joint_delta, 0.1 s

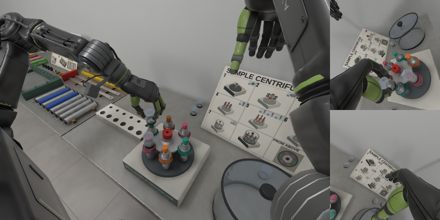R joints 131 34 -84 70 -89 99 -144, 520 -212 422, 0 0 -100, 100 0 0, 96, tips 15 -12 123, 21 106 124, 4 106 125, -13 107 122, -28 104 102. L joints 134 30 -107 115 100 -48 33, 411 -5 224, 13 3 -99, -59 80 -6, 22, tips 15 -27 124, 24 -63 125, 6 -66 125, -11 -42 56, -22 -42 51. Torso joints 329. Base. Camera 164 -307 550, 57 54 -62, 67 -74 -3

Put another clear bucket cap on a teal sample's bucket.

L500499493514478508519485t503468488i497516494m499516493r500500500l501501501 B500500500
